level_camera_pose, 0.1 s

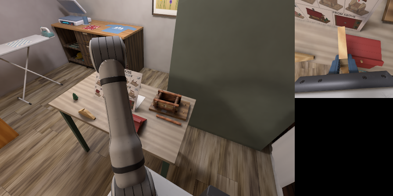R -192 611 672, 0 100 1, 98 1 -18, 20. Base. Head -59 42. Camera 793, 0 67 74, 100 0 0
R452653418500600501598501482020 B500500500 E500500

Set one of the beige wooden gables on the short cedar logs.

R468652416500600500598500479010
